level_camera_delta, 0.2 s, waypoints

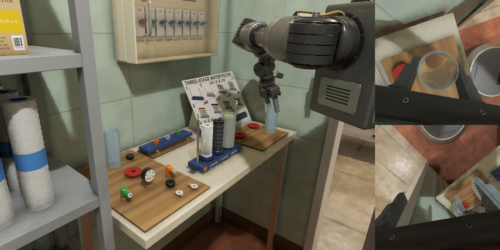R 577 58 966, 0 100 0, -95 0 -31, 110. L 419 358 1251, 33 94 10, 29 0 -96, 57. Base. Camera 481, 0 34 94, 100 -1 0

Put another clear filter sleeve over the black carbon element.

L497481497500500500492 B500500500
